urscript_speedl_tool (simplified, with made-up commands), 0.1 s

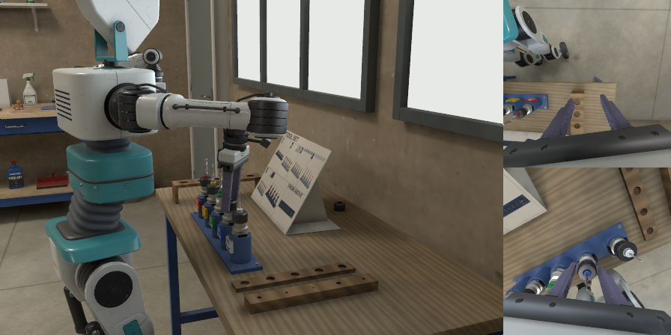R -68 435 1337, -12 99 4, -31 0 -95, 54. L -365 285 1843, 0 100 0, -47 0 88, 64. Base. Camera 580, 0 24 97, 100 1 0

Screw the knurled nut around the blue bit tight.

right: speedl(in_tool([0.000, 0.002, 0.004, 0.01, 0.33, 0.00]), a=5)
right: rq_move(147)
left: speedl(in_tool([0.000, 0.000, 0.000, 0.00, 0.00, 0.00]), a=5)
left: rq_move(128)
set_base([0.000, 0.000, 0.00])
